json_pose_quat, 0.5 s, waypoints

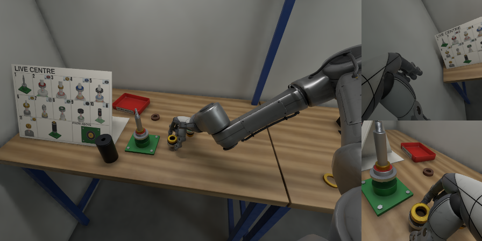R 580 -160 35, 0 39 -92, 100 0 0, 34, tips 13 16 134, 16 85 136, 7 47 80, -11 43 72. L 460 523 501, 0 0 -100, -100 0 0, 104, tips 9 10 133, 25 -112 135, 7 -113 135, -11 -113 131. Base. Head -20 41. Camera 133 -28 557, 70 -26 -66, -34 -94 0
{"right": {"position": [0.580, -0.160, 0.035], "rotation": [0.141, -0.693, -0.693, -0.141], "gripper": 0.034, "thumb": [0.013, 0.016, 0.134], "index": [0.016, 0.085, 0.136], "middle": [0.007, 0.047, 0.080], "ring": [-0.011, 0.043, 0.072]}, "left": {"position": [0.460, 0.523, 0.501], "rotation": [0.001, 0.707, -0.707, 0.000], "gripper": 0.104, "thumb": [0.009, 0.010, 0.133], "index": [0.025, -0.112, 0.135], "middle": [0.007, -0.113, 0.135], "ring": [-0.011, -0.113, 0.131]}, "base": [0.000, 0.000, 0.000], "head": [-0.351, 0.724]}

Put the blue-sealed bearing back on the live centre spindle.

{"right": {"position": [0.581, -0.160, 0.034], "rotation": [0.141, -0.693, -0.692, -0.142], "gripper": 0.019, "thumb": [0.015, 0.027, 0.134], "index": [0.016, 0.076, 0.136]}}
